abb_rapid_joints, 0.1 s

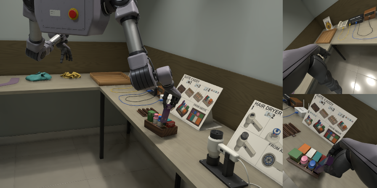R joints -27 24 113 2 -57 56, 332 -395 186, 2 19 -98, 80 -59 -10, 26, tips 15 26 124, 22 67 125, 5 66 125, -12 42 56, -28 40 50. L joints 23 23 88 24 -73 -1, 592 425 327, 0 0 -100, -100 0 0, 96, tips 15 12 123, 26 -105 124, 5 -106 125, -16 -106 122, -40 -102 103. Torso joints 678. Base. Camera -1123 -677 668, 92 28 -28, 31 -95 5
T_ROB_R: MoveAbsJ [-27.2,23.8,112.7,1.8,-56.8,55.9], vmax, fine, tool0;
T_ROB_R: g_MoveTo 26.0;
T_ROB_R: Set_thumb [14.9,25.6,123.8];
T_ROB_R: Set_index [22.2,66.8,125.2];
T_ROB_R: Set_middle [5.0,66.3,125.1];
T_ROB_R: Set_ring [-11.7,42.2,56.3];
T_ROB_R: Set_little [-27.8,40.2,50.4];
T_ROB_L: MoveAbsJ [22.7,23.4,87.5,23.6,-73.4,-1.0], vmax, fine, tool0;
T_ROB_L: g_MoveTo 96.0;
T_ROB_L: Set_thumb [15.0,12.0,123.1];
T_ROB_L: Set_index [25.9,-105.4,124.4];
T_ROB_L: Set_middle [5.0,-106.2,125.3];
T_ROB_L: Set_ring [-16.1,-106.3,121.7];
T_ROB_L: Set_little [-39.7,-102.0,103.2];
Set_torso [677.8];
Set_base [0.0,0.0,0.0];

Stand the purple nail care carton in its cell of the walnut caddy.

T_ROB_R: MoveAbsJ [-26.2,21.6,108.1,0.5,-53.1,54.5], vmax, fine, tool0;
T_ROB_R: g_MoveTo 11.3;
T_ROB_R: Set_thumb [18.9,58.9,110.5];
T_ROB_R: Set_index [21.3,49.1,119.6];
T_ROB_R: Set_middle [5.0,49.0,117.0];
T_ROB_R: Set_ring [-11.6,42.2,56.2];
T_ROB_R: Set_little [-27.5,40.2,50.4];
